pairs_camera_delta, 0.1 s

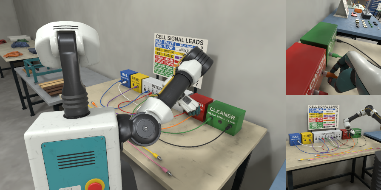R 295 103 1052, 38 66 64, 62 33 -71, 1, tips 14 35 123, 16 58 125, 7 44 64, -10 41 57, -21 40 52. Base. Camera 587, 1 -91 -42

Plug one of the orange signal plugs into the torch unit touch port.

position x=+5 y=+2 z=+0 rotation rx=+0.0 ry=-0.5 rz=-0.5 grip=-1 thumb thumb_x=+5 thumb_y=+34 thumb_z=-16 index index_x=+6 index_y=-33 index_z=-18 middle middle_x=+0 middle_y=+0 middle_z=-1 ring ring_x=+0 ring_y=+1 ring_z=-2 little little_x=+0 little_y=+1 little_z=-1 | base forward=+0 left=+0 turn_left=+0.0
